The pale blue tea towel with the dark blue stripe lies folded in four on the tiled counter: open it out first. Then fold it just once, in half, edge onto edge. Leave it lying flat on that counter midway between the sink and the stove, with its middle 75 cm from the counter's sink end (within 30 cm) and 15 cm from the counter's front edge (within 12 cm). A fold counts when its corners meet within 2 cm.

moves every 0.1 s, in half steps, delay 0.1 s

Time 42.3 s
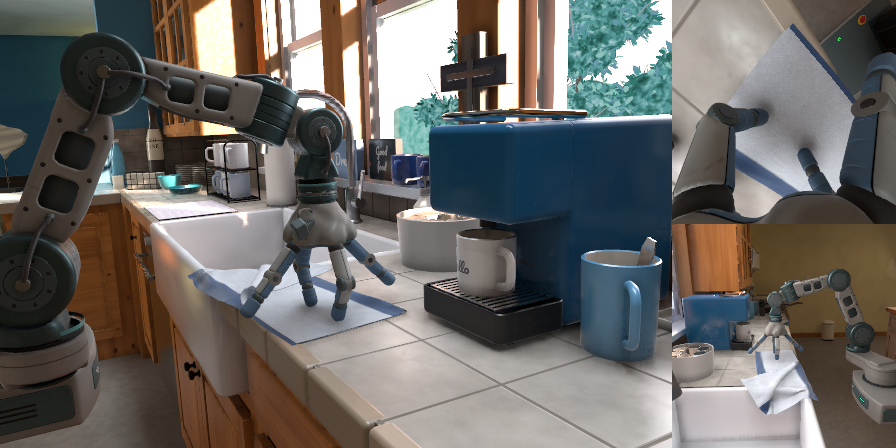C510 R492566457500600500447500585059t500461658i624500638m500540657r376500638e428481431

R490464452
R484476430500498500500t500504499i499500501m500494499r501500501
R482488416498498500500t500503500i500500499m500496500r501500500
R482496416498498498500t500503499i499500500m500496499r501500501
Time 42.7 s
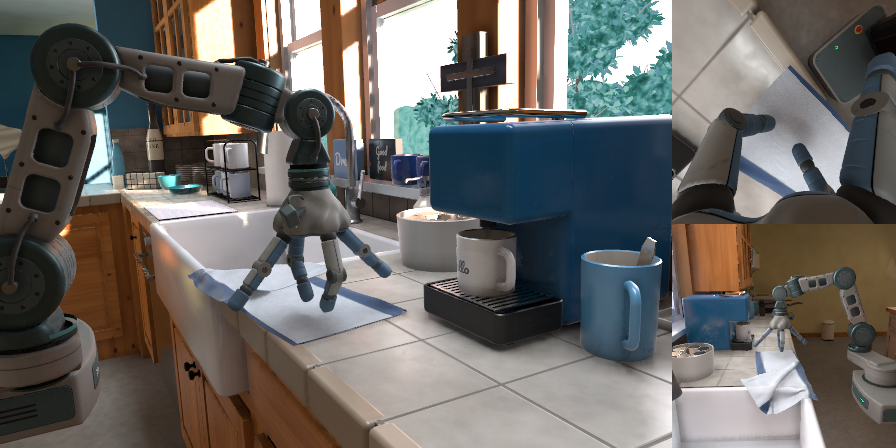C510 R489560446500600500447500585038t500472657i624500639m500529657r376500638e423479426

R484510430t500501500i501500499m500498500r499500499e476502466
R488522448t500502499i499500501m500496499r501500501
R494526474t500499501i501500500m500501501r500500499
R500524494t500502499i498500502m500497499r502500501
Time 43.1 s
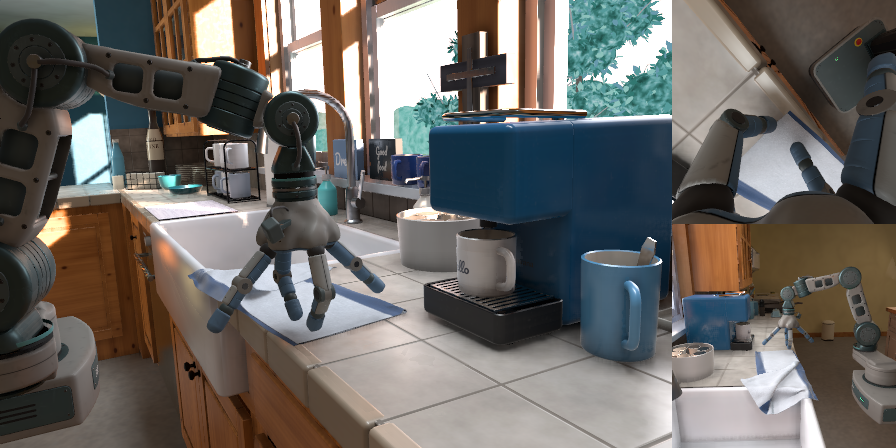C510 R486563432501600499446501584032t500474657i623500638m500525657r377500639e417478419

R500518500t500500501i501500499m500501501r499500499
R500514500498500500500
Ri501500499m500502501r499500500
hold
